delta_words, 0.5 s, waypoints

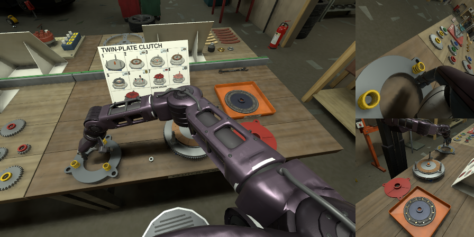R -306 522 236, 10 99 7, -97 11 -23, 81, tips 13 -11 103, 20 89 104, 5 90 105, -8 33 56, -18 33 50. Base. Head -13 52. Camera 1431, 0 79 62, 100 0 0

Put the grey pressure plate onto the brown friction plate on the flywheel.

R down 6 tipaway 0t500500500i500501500m500501500r500500500l499501500 B500500500
